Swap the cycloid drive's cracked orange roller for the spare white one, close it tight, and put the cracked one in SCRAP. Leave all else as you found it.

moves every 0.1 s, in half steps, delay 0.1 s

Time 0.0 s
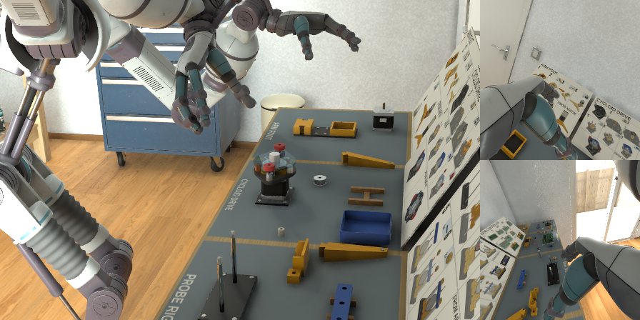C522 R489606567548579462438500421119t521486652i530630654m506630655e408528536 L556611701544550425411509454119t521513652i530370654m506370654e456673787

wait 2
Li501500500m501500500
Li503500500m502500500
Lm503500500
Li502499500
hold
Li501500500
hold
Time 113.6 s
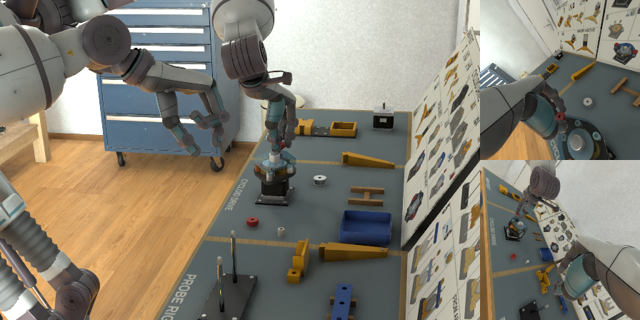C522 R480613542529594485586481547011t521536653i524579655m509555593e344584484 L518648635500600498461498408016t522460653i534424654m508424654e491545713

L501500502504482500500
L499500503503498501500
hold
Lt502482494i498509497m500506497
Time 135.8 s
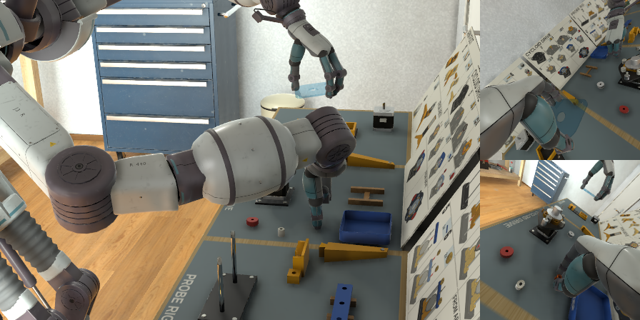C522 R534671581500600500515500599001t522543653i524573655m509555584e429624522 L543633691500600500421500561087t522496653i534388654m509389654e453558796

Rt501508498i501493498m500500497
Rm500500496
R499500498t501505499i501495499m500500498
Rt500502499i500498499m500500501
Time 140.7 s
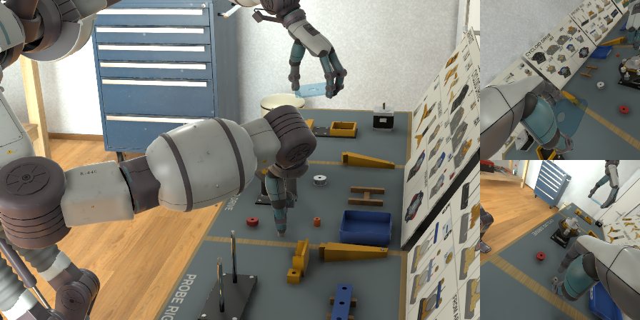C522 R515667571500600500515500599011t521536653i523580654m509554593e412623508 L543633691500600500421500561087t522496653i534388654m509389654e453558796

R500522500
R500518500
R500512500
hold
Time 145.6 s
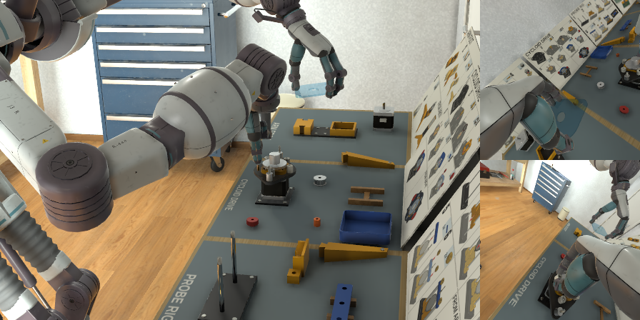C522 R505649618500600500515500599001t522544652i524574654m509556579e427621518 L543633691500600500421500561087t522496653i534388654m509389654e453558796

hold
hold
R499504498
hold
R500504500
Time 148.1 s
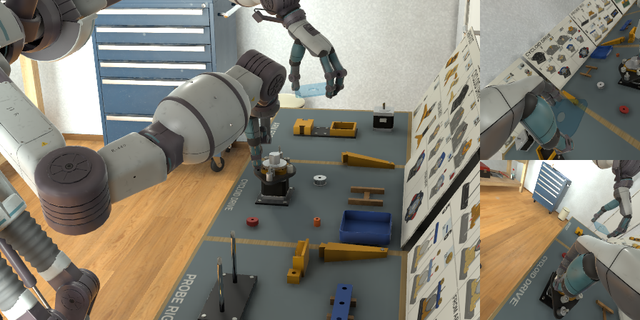C522 R505652618500600500515500599001t522543653i524573654m509556579e426623518 L543633691500600500421500561087t522496653i534388654m509389654e453558796

R502504499
hold
hold
hold
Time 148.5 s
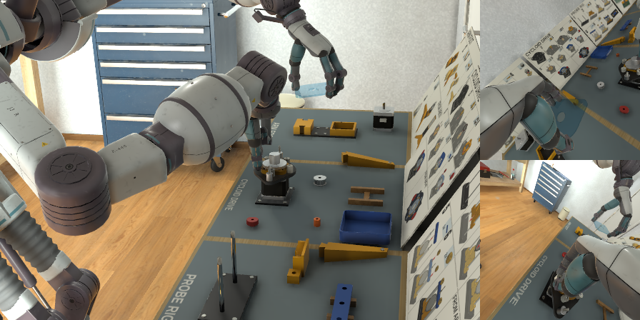C522 R505652618500600500515500599001t522543653i524573654m509556579e426623518 L543633691500600500421500561087t522496653i534388654m509389654e453558796

R500502500
R500506500
hold
R501504502
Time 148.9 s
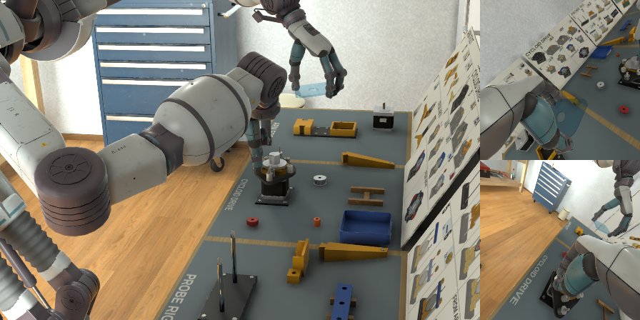C522 R505653618500600500515500599001t522543653i524573654m509556579e426623518 L543633691500600500421500561087t522496653i534388654m509389654e453558796

hold
R500502500
hold
hold
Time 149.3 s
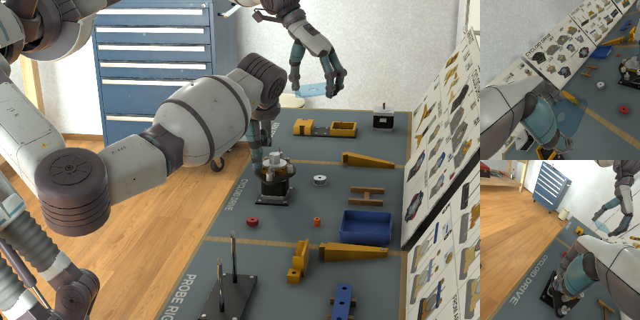C522 R505653618500600500515500599001t522543653i524573654m509556579e426624518 L543633691500600500421500561087t522496653i534388654m509389654e453558796

R500502500
R500504500
R498506501
hold
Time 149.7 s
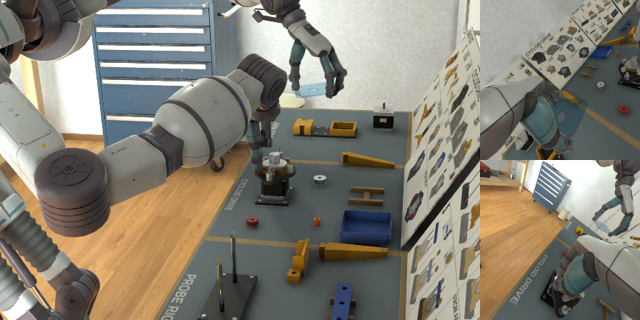C522 R505654618500600500515500599001t522543653i524573654m509556579e426624518 L543633691500600500421500561087t522496653i534388654m509389654e453558796

hold
R500502500
hold
hold
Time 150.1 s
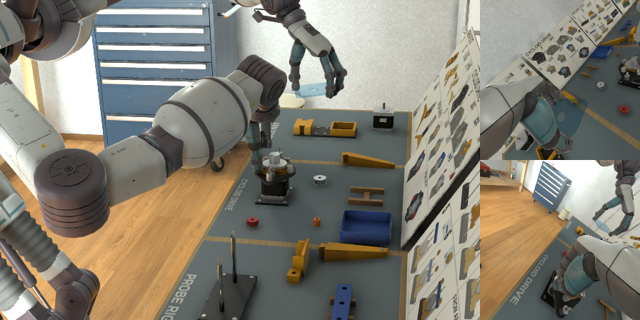C522 R505654618500600500515500599001t522543653i524573654m509556579e425624518 L543633691500600500421500561087t522496653i534388654m509389654e453558796

Rt500505498i500496499
Rt500502500i500499500
Rt500499500i500501500
hold
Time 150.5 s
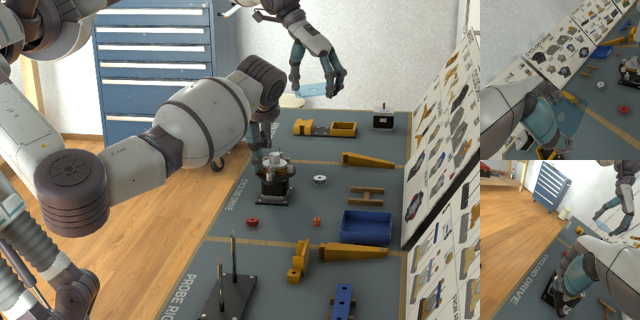C522 R505654618500600500515500599002t522543653i524573654m509556579e425624518 L543633691500600500421500561087t522496653i534388654m509389654e453558796

Rt500499500i500501500
Rt500499500i500501500
Rt500497500i499503500
Rt500490500i499509500m500499503 Lt499474499
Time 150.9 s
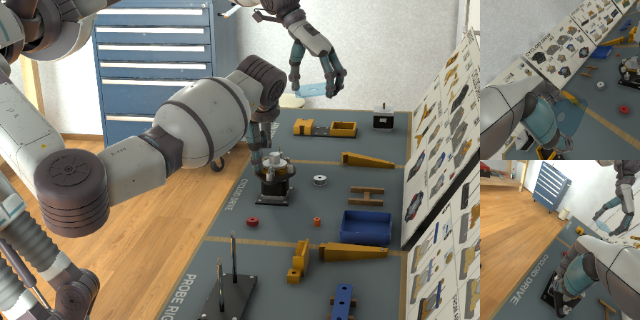C522 R505654618500600500515500599004t522541653i524575654m509556579e425624518 L543633691500600500421500561087t522496653i534388654m509389654e453558796

Rt500486499i498512500m500500505
Rt500486499i498513500m500497507
Rt500495500i499511500m499499509
Rt500500501i499508501m499500508
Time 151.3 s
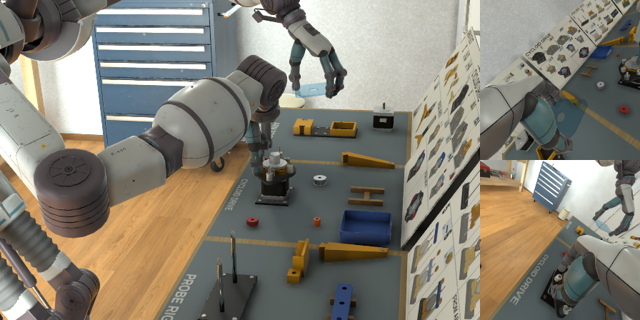C522 R505654618500600500515500599024t522527652i522588654m509553585e425624518 L543633691500600500421500561087t520496653i534388654m509388654e453558796

Rt500503501i500502501m500501506
Ri500497500
Ri501495500
Ri501495500 Lt502474500i499513501
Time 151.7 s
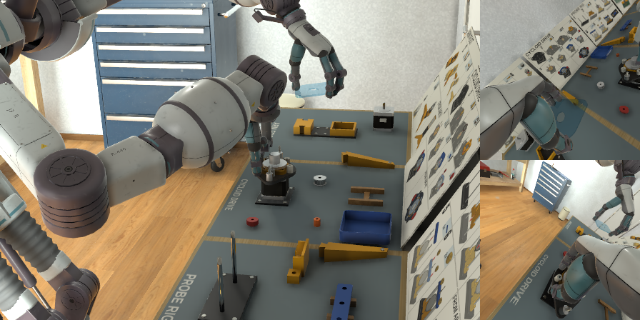C522 R505654618500600500515500599023t522529654i522591655m509554592e425624518 L543633691500600500421500561087t520496653i534388654m509388654e453558796

Ri500496500
R500502500i500496500
hold
hold
hold
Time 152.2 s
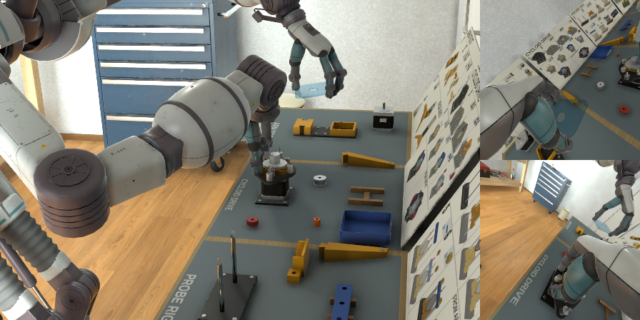C522 R505654618500600500515500599022t522529654i522588655m509554593e425624518 L543633691500600500421500561087t521496654i534388655m509389654e453558796

hold
R500500500i500498499
R500496500
R500488500
R500478500i500501501e505484496
R502470499
R505464496i500501500
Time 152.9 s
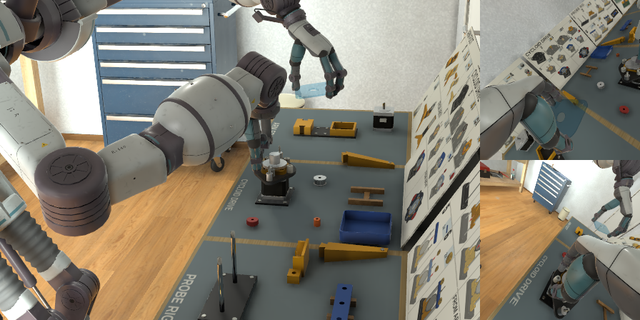C522 R505652618500600500515500599021t522529654i522586654m509554593e426623518 L544633691500600500421500561087t521496654i534388655m509389654e453558796

R507460495 Lt503474499
R509460495
R510460494
R509470495
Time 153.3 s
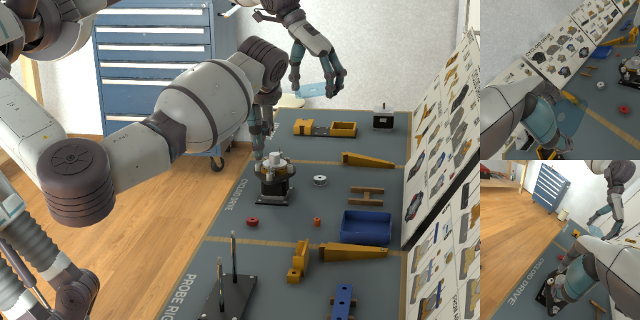C522 R507643617500600500515500599021t522529654i523587655m509554593e428619518 L543633691500600500421500561087t522496654i534388655m509389654e453558796

R506478498
R504488499
hold
hold
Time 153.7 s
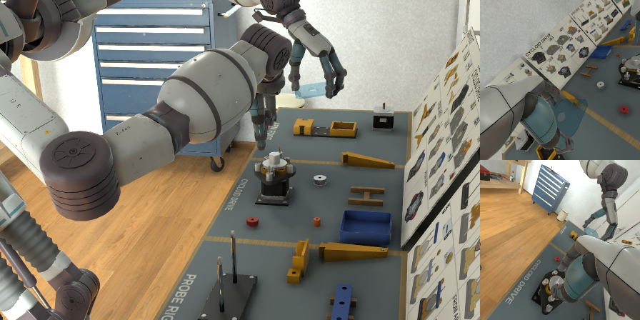C522 R508638617500600500515500599021t522529654i523587655m509554593e430617518 L543633691500600500421500561087t522496654i534388655m509389654e453558796

hold
R499500498500502500500t500505499i500498500
R498498494t500506499i500496500
R493492481499506498500t500505500 Lt500474499
R486488465500512496500i500496500
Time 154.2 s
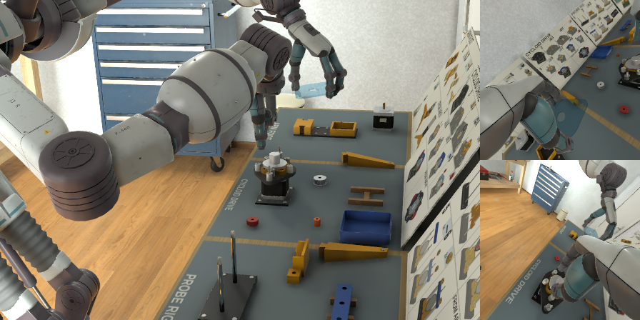C522 R508638616500600500516500599016t522533653i523585655m509554593e429617518 L543633691500600500421500561087t522496654i534388655m509389654e453558796

R477480445501520491500t500501500i500498500e441484448
R469474426500526489500t499500500i500500501e422478436
R465468415500530489500t500501500i500499500e409476432 L497498497
R462468414500532489500t500504499i501495499m500500498e402476435 L495500493
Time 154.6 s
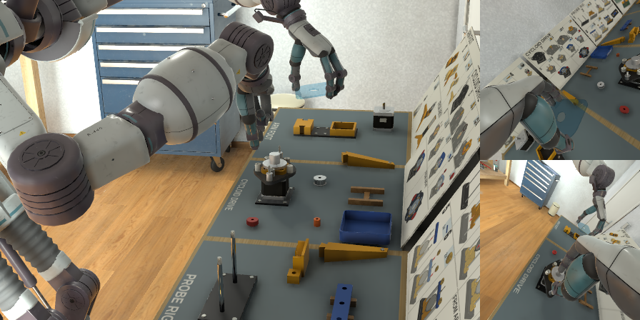C522 R504634605506600499529499596013t522535653i523582655m509554593e417613508 L544633691500600500421500561087t522496654i534388655m509389654e453558796

R464470413500532489500t500499500i500498500m499500500e398474441 L493502481500496500500
R464468413502532489500t500499500e394470447 L487502466500494500500
R464470411502532489500m500500501e391466452 L477504445501490502500
R464470411499532487500 L468504429500484500500
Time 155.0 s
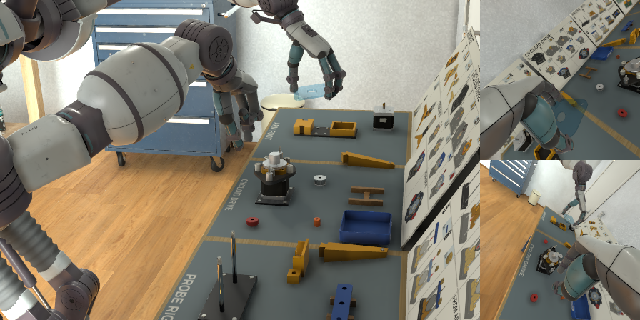C522 R496627586514599498551495586011t522536653i523580655m508554592e395607494 L542633687500600500419500559087t522496654i534388655m509389654e455557794

R464468411499532487500 L466504417502482499500
R464468413500532489500 L462508414502482499500
R466470412500532489500 L464506413500482500500e547478439
R466470412499532487500 L465506415500484500500e548476430
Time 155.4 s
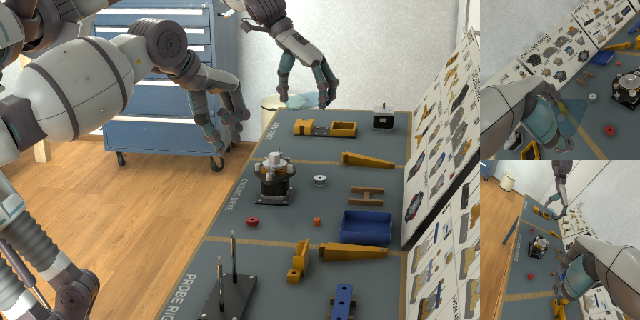C522 R488620566522597493570489571012t522536653i523581655m509554592e372599486 L535634670500600500412500548087t522496654i534388655m509389654e464553785

R466472417500530489500 L462506414500484500500e548480426
R469474426500528489500 L462506414500482500500e549484421
R477480445499520492500 L462506414500482500500e548482413
R485486461500514496500 L465506415500482500500e545484412
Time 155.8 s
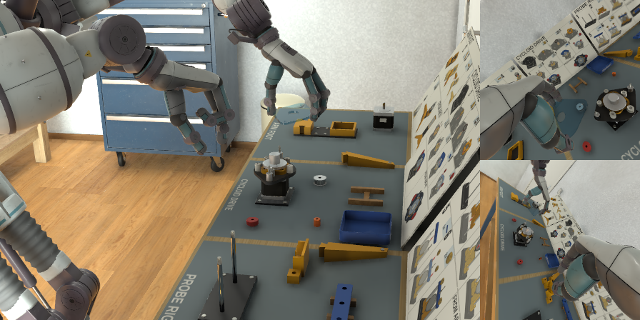C522 R481613548528595488583482553012t522536653i523581655m509554592e350588484 L527636651500600500407500536087t522496654i534388655m509389654e474549769

R494494479501508497500 L466512419500484500500e542490409
R499498492 L470514422500488500500e537494413
L473516429500492500500e532502421
L474518439e525502430
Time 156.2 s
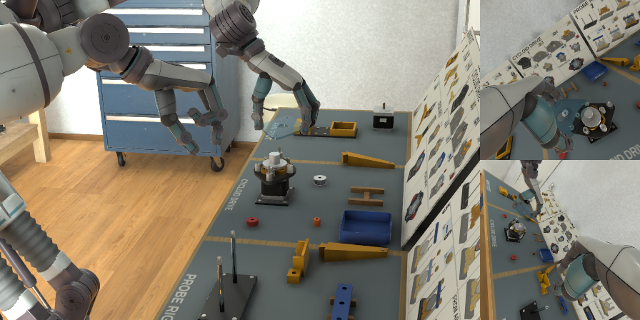C522 R479611542530594486586480547012t522536653i523581655m509554592e343584484 L519638633500600500403500525087t522496654i534388655m509389654e483546750

L478522453500498500500
L484522465
L490522480
L496520491
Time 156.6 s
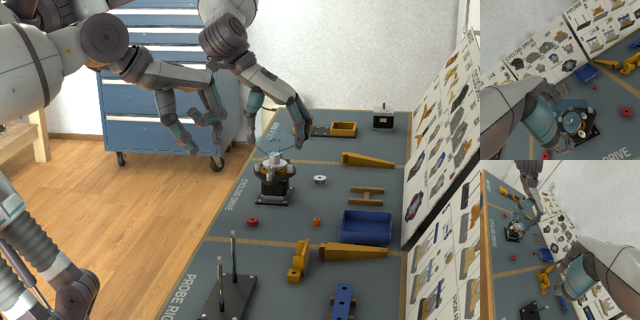C522 R479611542530594486586480547012t522536653i523581655m509554592e343584484 L515642622500600500402500522087t522496654i534388655m509389654e488548737

L499514496
L500510500
L500506500
hold
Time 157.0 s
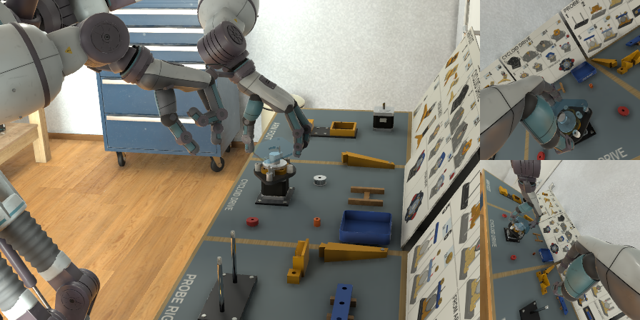C522 R479611542530594486586480547012t522536653i523581655m509554592e343584484 L514646621500600500403500522087t522496654i534388655m509389654e489550736

hold
hold
L501500502
L501502502
L501504502
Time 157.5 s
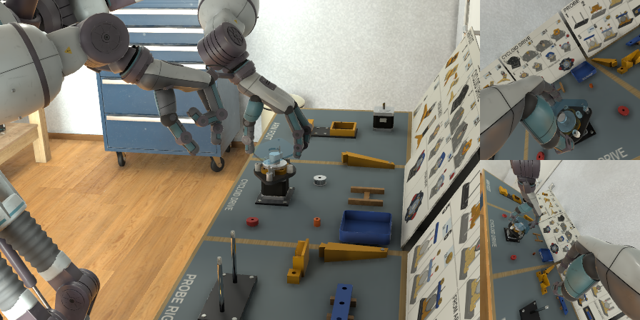C522 R479611542530594486586480547012t522536653i523581655m509554592e343584484 L514646621500600500403500522087t522496654i534388655m509389654e489551736

L500504500
L500504500
L500504500
L500504500
